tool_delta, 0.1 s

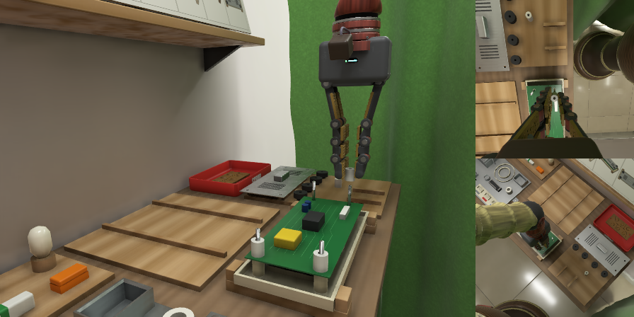R 168 128 498, 1 100 0, 88 -1 -47, 12. Camera 1056, -1 22 97, 100 3 0

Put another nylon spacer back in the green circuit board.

R500500503500500500495
